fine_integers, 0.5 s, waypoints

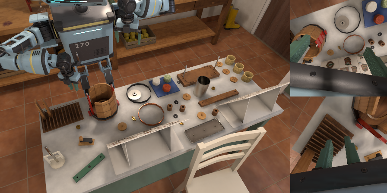R 385 -175 201, 0 1 -100, 59 81 0, 24. L 362 185 430, 0 0 -100, 49 87 0, 110. Base. Camera 1258 -109 1094, -57 26 -78, 39 92 3
38537,-17516,20054,-9729,-29849,-84,2402,36154,18550,42950,8029,30330,-14,11000,0,0,0

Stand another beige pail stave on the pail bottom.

37695,-34962,20515,-108,-31464,30,2402,36174,18627,42958,8027,30333,-12,11000,0,5,0
